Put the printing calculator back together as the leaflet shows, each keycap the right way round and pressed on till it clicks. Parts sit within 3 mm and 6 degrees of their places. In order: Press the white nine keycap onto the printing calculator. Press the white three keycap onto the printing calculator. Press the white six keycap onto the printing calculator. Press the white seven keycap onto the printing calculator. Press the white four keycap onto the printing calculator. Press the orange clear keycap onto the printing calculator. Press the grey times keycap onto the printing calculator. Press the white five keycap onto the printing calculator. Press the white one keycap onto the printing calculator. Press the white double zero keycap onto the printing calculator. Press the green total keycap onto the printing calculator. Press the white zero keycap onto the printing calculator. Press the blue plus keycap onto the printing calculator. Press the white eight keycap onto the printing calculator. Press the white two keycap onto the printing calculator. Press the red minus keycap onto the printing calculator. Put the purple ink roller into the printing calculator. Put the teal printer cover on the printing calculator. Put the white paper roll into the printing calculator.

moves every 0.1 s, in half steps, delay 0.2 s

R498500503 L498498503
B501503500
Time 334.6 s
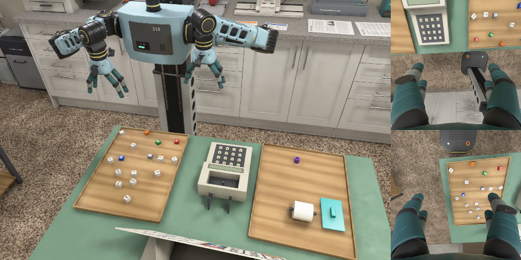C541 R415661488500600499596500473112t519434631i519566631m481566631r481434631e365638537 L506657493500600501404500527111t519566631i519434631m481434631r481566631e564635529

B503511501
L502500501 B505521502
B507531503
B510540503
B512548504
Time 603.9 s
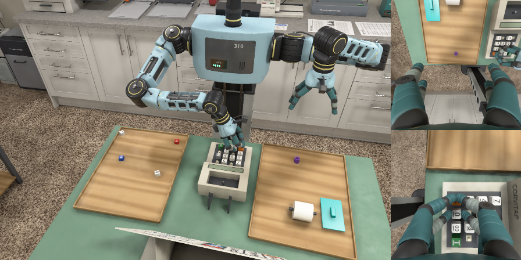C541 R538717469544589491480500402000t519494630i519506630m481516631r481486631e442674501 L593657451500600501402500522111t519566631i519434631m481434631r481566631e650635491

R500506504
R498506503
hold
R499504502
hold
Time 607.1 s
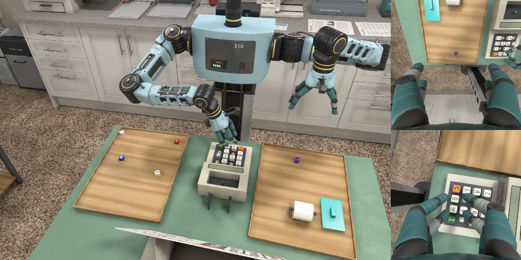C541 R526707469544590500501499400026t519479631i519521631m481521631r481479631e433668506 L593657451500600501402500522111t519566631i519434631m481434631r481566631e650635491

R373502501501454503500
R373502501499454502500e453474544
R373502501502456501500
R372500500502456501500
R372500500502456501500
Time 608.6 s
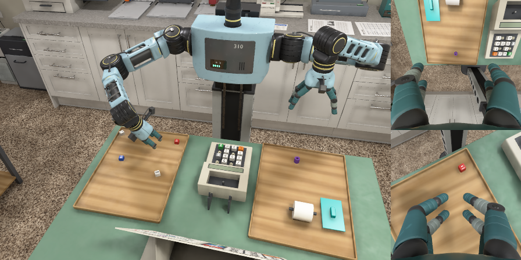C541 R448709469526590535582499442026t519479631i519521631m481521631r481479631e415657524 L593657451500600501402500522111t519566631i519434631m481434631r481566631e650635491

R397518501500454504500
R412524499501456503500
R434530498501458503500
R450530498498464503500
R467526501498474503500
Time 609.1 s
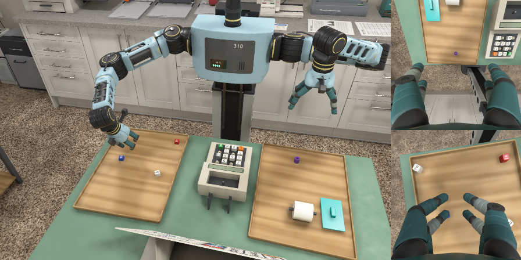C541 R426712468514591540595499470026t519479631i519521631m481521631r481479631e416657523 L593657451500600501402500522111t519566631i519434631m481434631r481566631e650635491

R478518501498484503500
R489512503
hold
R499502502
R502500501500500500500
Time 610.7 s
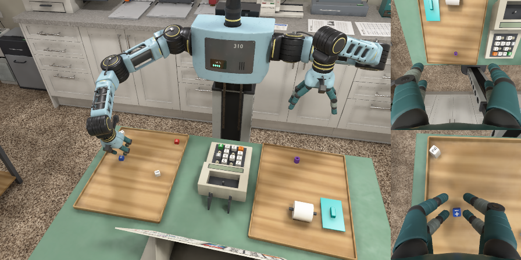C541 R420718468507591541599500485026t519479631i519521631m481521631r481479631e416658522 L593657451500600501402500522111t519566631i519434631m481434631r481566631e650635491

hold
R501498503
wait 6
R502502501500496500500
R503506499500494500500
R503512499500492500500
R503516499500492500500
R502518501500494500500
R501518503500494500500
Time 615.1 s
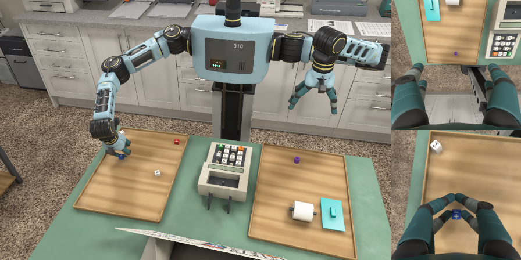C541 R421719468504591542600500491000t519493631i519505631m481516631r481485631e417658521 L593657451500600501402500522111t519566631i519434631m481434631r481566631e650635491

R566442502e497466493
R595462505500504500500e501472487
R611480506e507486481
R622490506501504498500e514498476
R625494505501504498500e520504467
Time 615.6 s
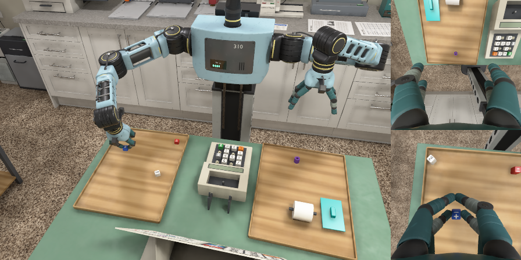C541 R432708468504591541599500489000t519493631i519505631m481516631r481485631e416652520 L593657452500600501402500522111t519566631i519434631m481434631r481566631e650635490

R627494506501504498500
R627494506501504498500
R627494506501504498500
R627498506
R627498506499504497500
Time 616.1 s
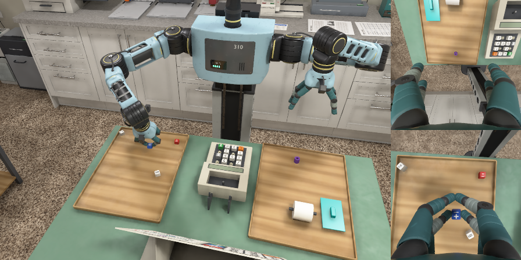C541 R457706468505591541599501487000t519493631i519505631m481516631r481485631e421654513 L593657451500600501402500522111t519566631i519434631m481434631r481566631e650635490

R627498506499504497500
R625496505499504497500
R623498504501504498500e560508447
R623496504501504498500
R623496504
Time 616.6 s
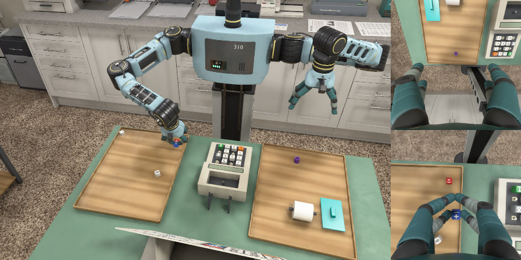C541 R483706468506591541599500485000t519493631i519505631m481516631r481485631e430656503 L593657451500600501402500522111t519566631i519434631m481434631r481566631e650635490

R622496506498504499500
R620496506498504499500
R610500507
R595506508499504497500
R571518505499504497500
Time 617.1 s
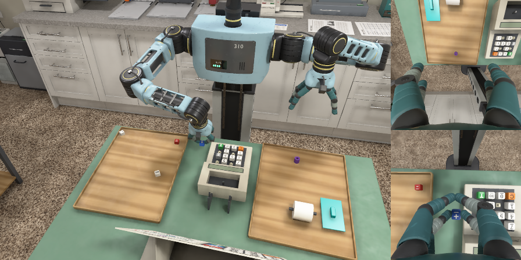C541 R508705469507591541598501483000t519493631i519505631m481516631r481485631e445658493 L594657451500600501402500522111t519566631i519434631m481434631r481566631e650635491

R546528504
R527528502
R513522501
hold
R501506503
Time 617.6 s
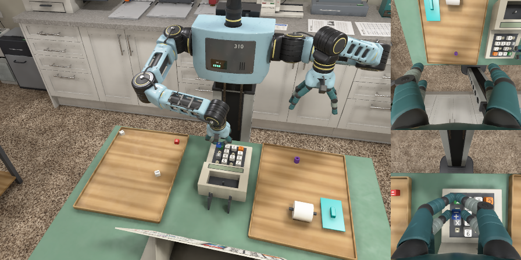C541 R520709469508591541598500481000t519493631i519505631m481516631r481485631e453661490 L593657451500600501402500522111t519566631i519434631m481434631r481566631e650635491

hold
hold
hold
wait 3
R496500502e499492497
hold
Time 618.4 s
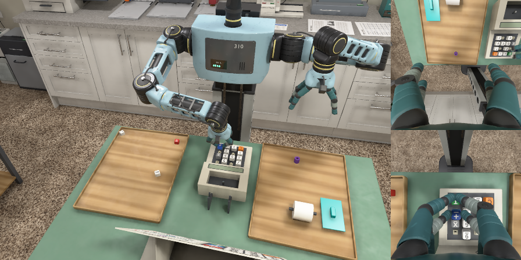C541 R521710469508591541598500481000t519493631i519505631m481516631r481485631e453661490 L593657451500600501402500522111t519566631i519434631m481434631r481566631e650635491

hold
hold
hold
R498504503
R498510503
R498512503
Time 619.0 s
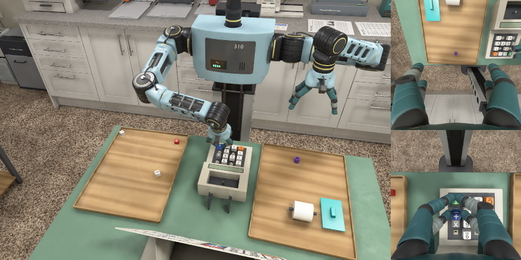C541 R520711469508591541598500481000t519493631i519505631m481516631r481485631e453660490 L593657451500600501402500522111t519566631i519434631m481434631r481566631e650635491

R499512502
R499508502
hold
R499502502
hold
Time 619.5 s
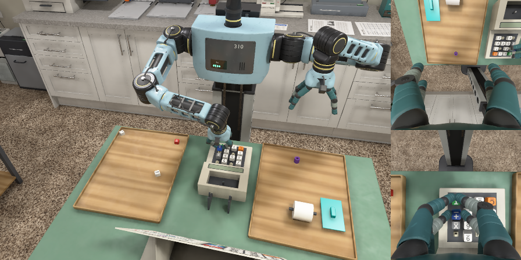C541 R520713469508591541598500481000t519493631i519505631m481516631r481485631e453661490 L593657451500600501402500522111t519566631i519434631m481434631r481566631e650635491

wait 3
R499502502
R496504502
R496506502
R498506503
R498506503
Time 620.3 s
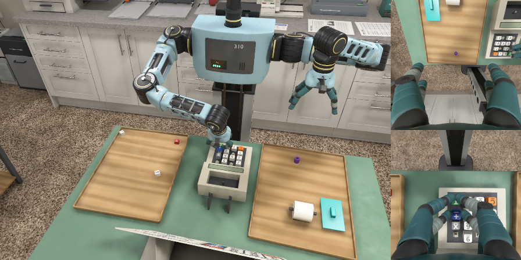C541 R520714469508591541598500481000t519493631i519505631m481516631r481485631e453662490 L593657451500600501402500522111t519566631i519434631m481434631r481566631e650635491

R498506503
hold
hold
hold
hold
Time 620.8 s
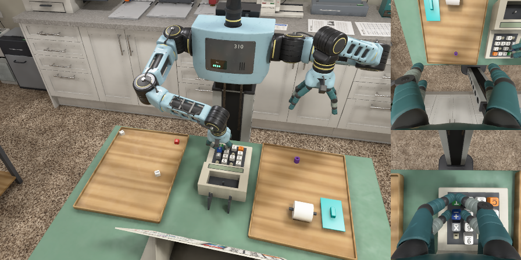C541 R520715469508591541598500481000t519493631i519505631m481516631r481485631e453662491 L593657451500600501402500522111t519566631i519434631m481434631r481566631e650635491

hold
hold
hold
R499502502
hold
R499504502
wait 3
R499502502
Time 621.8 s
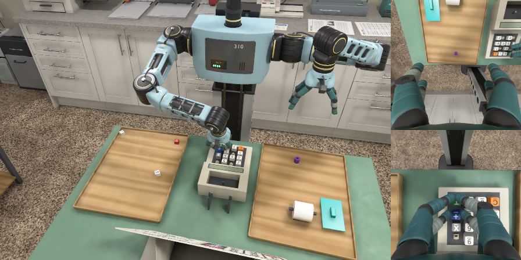C541 R520715469508591541598500481000t519493631i519505631m481515631r481485632e453662491 L593657451500600501402500522111t519566631i519434631m481434631r481566631e650635491

hold
hold
Rm500495499
hold
hold
R499502502
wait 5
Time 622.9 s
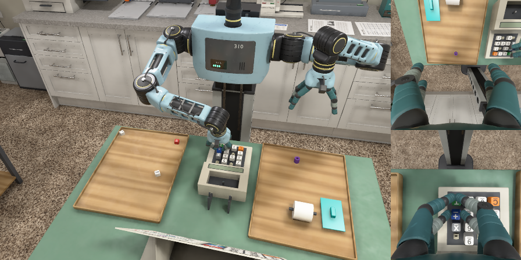C541 R520715469508591541598500481000t519493631i519505631m481515631r481484632e453662491 L593657451500600501402500522111t519566631i519434631m481434631r481566631e650635491

hold
R500500504
R500498504
hold
R501498503
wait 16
R501498503
hold
hold
hold
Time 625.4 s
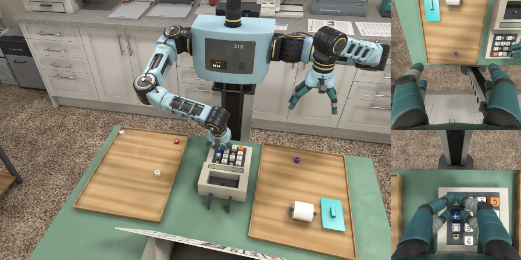C541 R521715469508591541598500481000t519493631i519505631m481515631r481484632e453662490 L593657451500600501402500522111t519566631i519434631m481434631r481566631e650635491

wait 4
Rt500502499i500497498m500496499r500506498
Rt500496500i500504500m500500499r500502499
Rt500490500i500512500m500504500r500497499
Rt500488500i500514500m500506500r500496499
Rm500506501
Rm500507501
hold
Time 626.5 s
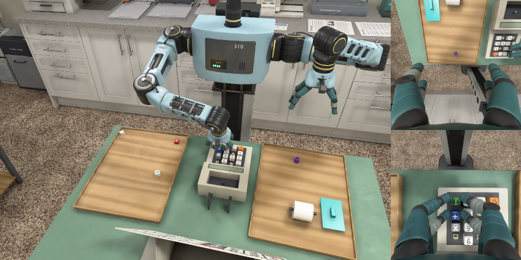C541 R521715469508591541598500481020t519481631i519518631m481516630r481480631e453662490 L593657451500600501402500522111t519566631i519434631m481434631r481566631e650635491

Rm500508502
Rm500508502
Rm500509502
Rm500510502
hold
Rm500511502
Rm500511503
Rm500512503
hold
Rm500513503
hold
Rm500514503
R503496502
R503492502m500515503
R504490500
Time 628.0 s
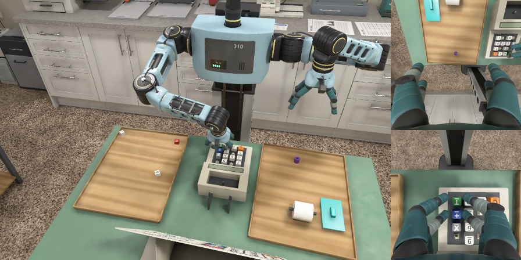C541 R520715469508591541598500480024t519480631i519520631m481518630r481479631e453662490 L593657451500600501402500522111t519566631i519434631m481434631r481566631e650635491

R502492501
R499494502m500503500
Rm500497499
Rm500491498
Rt500505500i500495500m500491498r500504500
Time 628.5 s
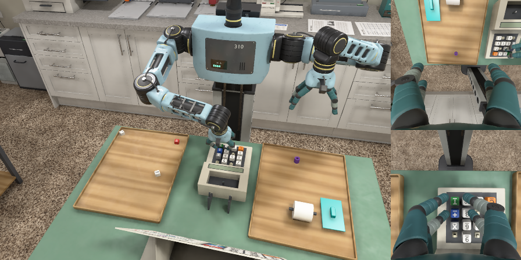C541 R521713469508591541598500481024t519480631i519520631m481531633r481479631e453662490 L594657451500600501402500522111t519566631i519434631m481434631r481566631e650635491

Rm500492499
R500498500t500505500i500495500m500493499r500504500
Rt500505500i500495500m500494500r500504500
Rt500505500i500495500m500495500r500504500
Rt500505500i500495500m500495500r500504500
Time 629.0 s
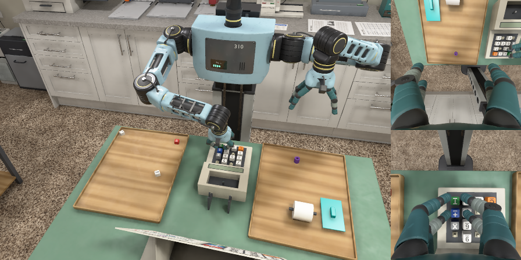C541 R521713469508591541598500481013t519486631i519515631m481520631r481484631e453662490 L594657451500600501402500522111t519566631i519434631m481434631r481566631e650635491

Rt500505500i500495500m500495500r500504500
R498500503t500505500i500495500m500495500r500504500
Rt500505500i500495500m500495500r500504500
Ri500495500m500495500r500504500
Rm500495500r500504500
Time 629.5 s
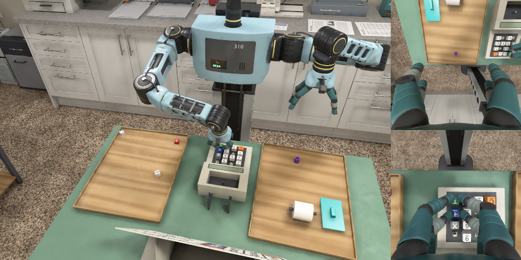C541 R521713469508591541598500481000t519493631i519508631m481513631r481490631e453662490 L593657451500600501402500522111t519566631i519434631m481434631r481566631e650635491

Rm500495500r500504501
Ri500497499m500495500r500504500
R499504502t500504498i500494497m500497498r500503498
R499508502t500508497i500488495m500492496r500508496
R498510503t500511495i500483492m500486493r500513493
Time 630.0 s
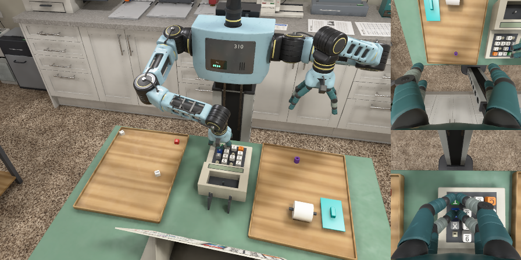C541 R521713469508591541598500481000t519494632i519507632m481507632r481494631e453662490 L593657451500600501402500522111t519566631i519434631m481434631r481566631e650635491

R498510503t500512494i500481490m500485492r500515492
R498510503t500511495i500483492m500487494r500513494
R498510503t500507497i500490495m500493497r500506497
R498510503
Ri500489495
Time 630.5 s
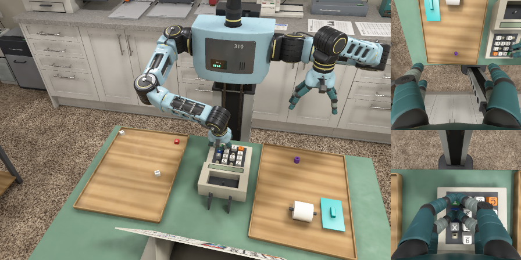C541 R521715469508591541598500481000t519495631i519506632m481506630r481495630e453662490 L594657452500600501402500522111t519566631i519434631m481434631r481566631e650635491

Ri500488494m500491496r500507497
Rt500509496i500486494m500490495r500508497
Ri500485493m500488495r500510497
Rt500510495i500484492m500487494r500511496
Rt500511495i500483491m500486493r500512495
Rt500512494i500482490m500484492r500513494
Ri500481490
hold
R499506502
R499502502
R500496500
R502492501
R499488502t500509495i500485492m500487493r500511495
R498486503t500499498i500497496m500499497r500500498
Rt500487500i500511499m500511500r500487501
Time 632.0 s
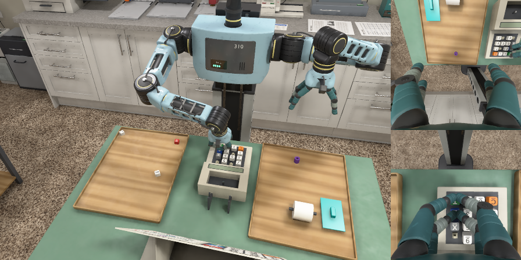C541 R521715469508591541598500481000t519495631i519506632m481506631r481495630e454662490 L594657451500600501402500522111t519566631i519434631m481434631r481566631e650635490

Rt500484501i500516500m500515501r500483502
Rt500487501r500485502
hold
hold
hold
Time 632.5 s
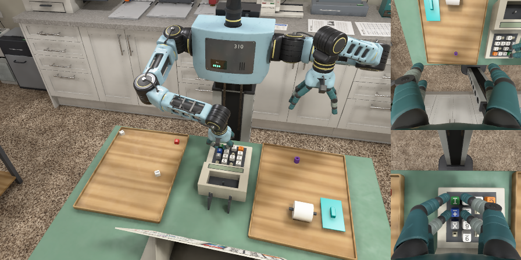C541 R521713469508591541598500481024t519479631i519520631m481520631r481480631e453662490 L593657451500600501402500522111t519566631i519434631m481434631r481566631e650635491

hold
R499496502
R499494502
R499490502
R498484503500498500500
R496478502500490500500
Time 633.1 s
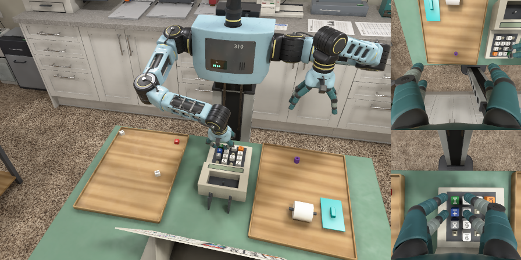C541 R521712469508591541598500481027t519478631i519522631m481522631r481478631e453661490 L593657451500600501402500522111t519566631i519434631m481434631r481566631e650635491

R490474501500480500500
R480472498500468500500
R467474492500460500500e503464490
R455480489500454500500e499456490
R445486486500452500500e496448491
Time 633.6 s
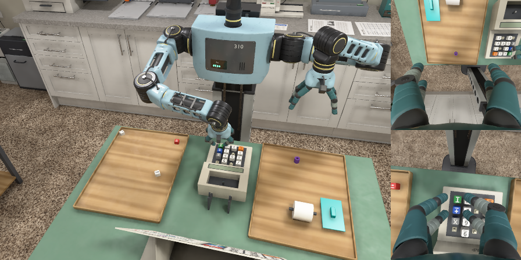C541 R518708468502591542600500496027t519478631i519522631m481522631r481478631e454658489 L594657451500600501402500522111t519566631i519434631m481434631r481566631e650635491

R440490483500450500500e494452494
R438494479500450500500e493452496
R438498479500450500500e491456499
R436500478499452502500e490466501
R436500478499452502500e489476503
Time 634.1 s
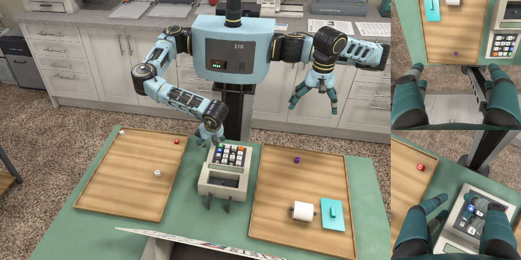C541 R507706464488591540595499530027t519478631i519522631m481522631r481478631e452648488 L593657451500600501402500522111t519566631i519434631m481434631r481566631e650635490

R435500480499452502500e489474503
R438500479500450500500e488470504
R438502479500450500500e488472504
R439504477500450500500e484482507
R437504476499450502500e484486507
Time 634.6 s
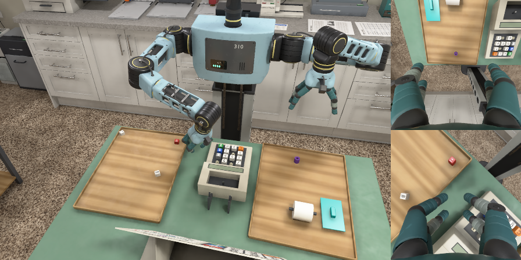C541 R494706459475591534579499561027t519478631i519522631m481522631r481478631e449642489 L593657451500600501402500522111t519566631i519434631m481434631r481566631e650635491

R437502476499450502500
R436502478499452502500
R436500478499452502500
R436502478500452500500
R436502478500450500500
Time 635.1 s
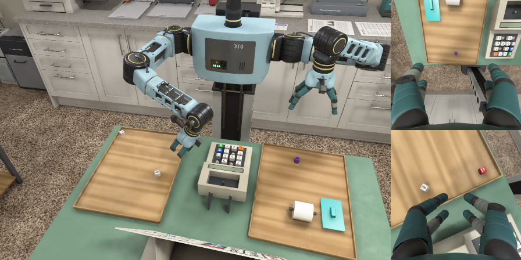C541 R481707454465591523554499584027t519478631i519522631m481522631r481478631e444640491 L593657451500600501402500522111t519566631i519434631m481434631r481566631e650635491

R437502476500450500500
R437504476499450502500
R440506476499450502500
R443508478499450502500e471490522
R445512479498450499500e471490522
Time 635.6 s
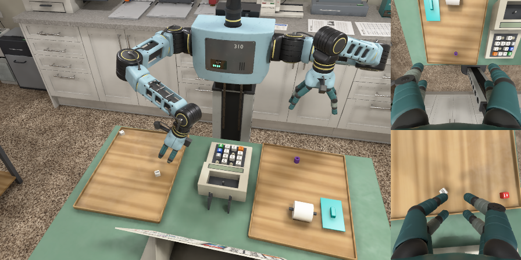C541 R468708448459591510521499598027t519478631i519522631m481522631r481478631e438639495 L593657451500600501402500522111t519566631i519434631m481434631r481566631e650635491

R450516482498452499500e471500522
R458520484500452500500e471510522
R468524488500452500500
R477524491500452500500
R484522492498458499500
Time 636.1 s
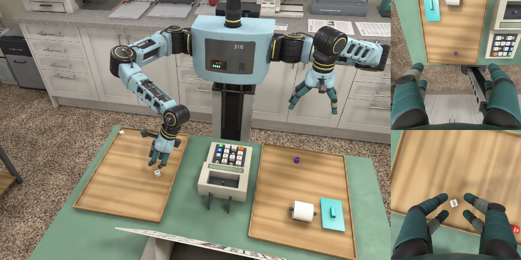C541 R459712444459591495486499599027t519478631i519522631m481522631r481478631e431639500 L593657451500600501402500522111t519566631i519434631m481434631r481566631e650635491

R489518496498466499500
R492514498498478499500
R494510499
R496506500499494502500
R497502501
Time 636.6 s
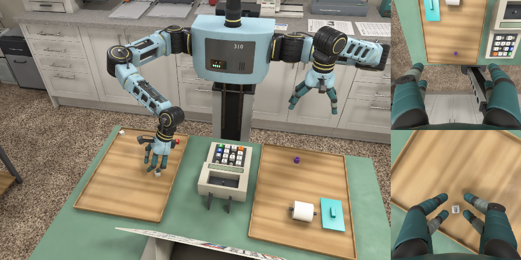C541 R456715442461591486465499594027t519478631i519522631m481522631r481478631e428640503 L593657451500600501402500522111t519566631i519434631m481434631r481566631e650635491

hold
hold
R498502503
R498508503
R499510502
R499510502
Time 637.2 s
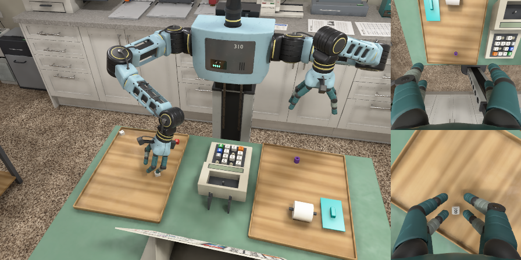C541 R456716442461591485463499593027t519478631i519522631m481522631r481478631e428640503 L593657451500600501402500522111t519566631i519434631m481434631r481566631e650635491

hold
hold
hold
R501500503
hold
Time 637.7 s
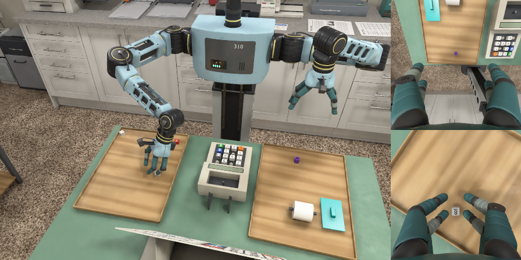C541 R456718442461591485464500593027t519478631i519522631m481522631r481478631e428641503 L593657451500600501402500522111t519566631i519434631m481434631r481566631e650635491

R499500502
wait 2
R499504502
R499508502
R500514500
R498518499
R499520502
R498522503
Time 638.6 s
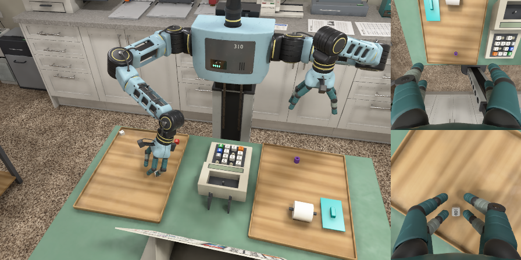C541 R456719442461591485464499593027t519478631i519522631m481522631r481478631e429642502 L593657451500600501402500522111t519566631i519434631m481434631r481566631e650635491

R500518504
R500514504
hold
R499504502
hold
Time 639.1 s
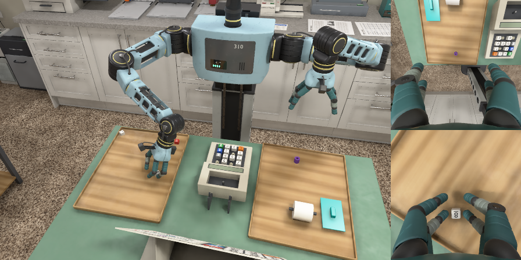C541 R456723442461591485464499593027t519478631i519522631m481522631r481478631e429644502 L593657451500600501402500522111t519566631i519434631m481434631r481566631e650635491

Rt500506500i500495500m500495500r500506500
hold
Rt500506500i500495500m500495500r500506500
Rt500506500i500495500m500495500r500506500
Rt500506500i500495500m500495500r500506500
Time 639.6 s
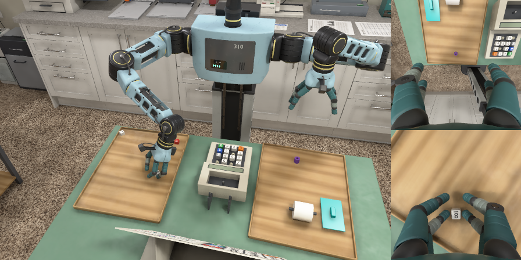C541 R456724442461591485464500593019t519483631i519518631m481518631r481482631e429644502 L593657451500600501402500522111t519566631i519434631m481434631r481566631e650635491

Rt500506500i500495500m500499500r500501500
Rt500506500i500495500m500500499r500500499
Rt500506500i500495500
Ri500495500r500501499
Ri500495500
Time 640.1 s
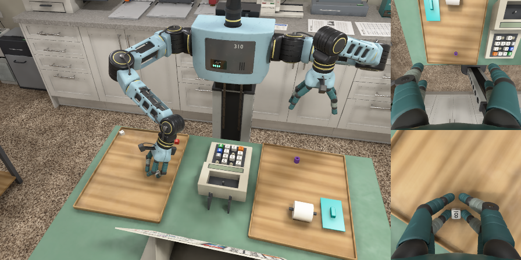C541 R456724442461591485464500593003t519492631i519511631m481517632r481483632e429644502 L593657451500600501402500522111t519566631i519434631m481434631r481566631e650635491

Rt500502499i500498499m500498499r500503499
Rt500504498i500495497m500494498r500507498
hold
Ri500495498
hold
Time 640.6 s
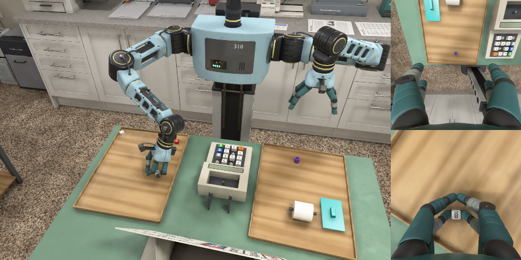C541 R456724442461591485464500593000t519496631i519508631m481517631r481485631e429644502 L593657451500600501402500522111t519566631i519434631m481434631r481566631e650635491

hold
R499496502
R499494502
R499486502
R498482503500502500500
R498474503500506500500
R498468503501512498500
R498460503500522500500
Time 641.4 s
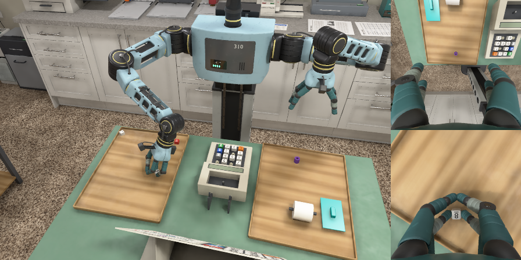C541 R456722442460591485464499593000t519496631i519508631m481517631r481485631e429643502 L593657451500600501402500522111t519566631i519434631m481434631r481566631e650635491

R500454504500532500500
R506450506500542500500
R514446508500546500500
R532452510500550500500e532484475
R548464510500550500500e544488466
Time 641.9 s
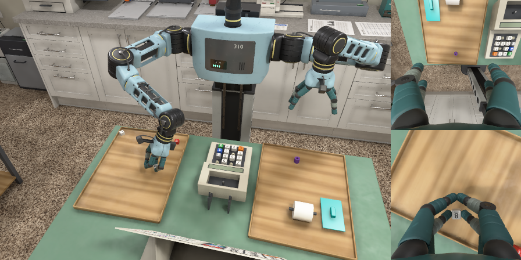C541 R456713443459591493483500599000t519496631i519508631m481517631r481485631e430640501 L593657451500600501402500522111t519566631i519434631m481434631r481566631e650635491

R562478509500550500500
R568490511500550500500
R572494513500550500500
R573496514500550500500
R572496515500550500500
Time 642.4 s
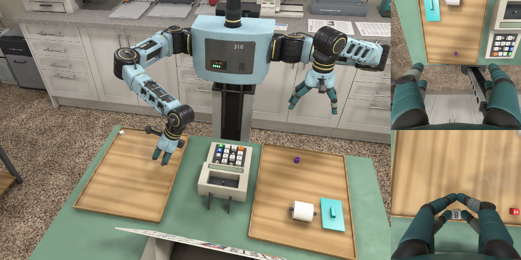C541 R467707444459591508518500598000t519496631i519508631m481517631r481485631e440639494 L593657451500600501402500522111t519566631i519434631m481434631r481566631e650635490

R572496515500550500500
R571496514500550500500
R571496514500550500500
R571496514500550500500
R571496514501550498500e547510484
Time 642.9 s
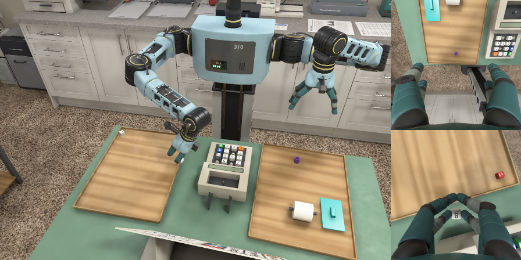C541 R482706447464591522552500586000t519496631i519508631m481517631r481485631e450643489 L593657451500600501402500522111t519566631i519434631m481434631r481566631e650635490

R573496514499550497500e546508486
R573496514498552499500e544508489
R573496514498552499500
R573496514500550500500
R573496514501550498500
